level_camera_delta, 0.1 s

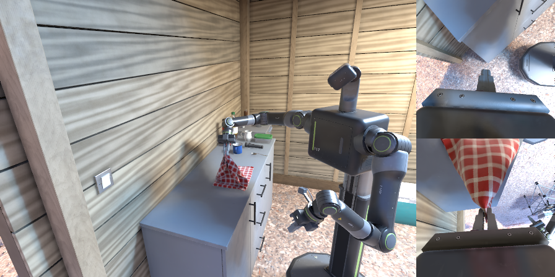R 76 590 1353, -14 76 -64, 95 -8 -30, 7. L 291 670 755, -41 83 37, 89 29 34, 0. Camera 830, -2 34 94, 100 6 0

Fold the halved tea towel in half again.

R506513517501501501501 L500500500
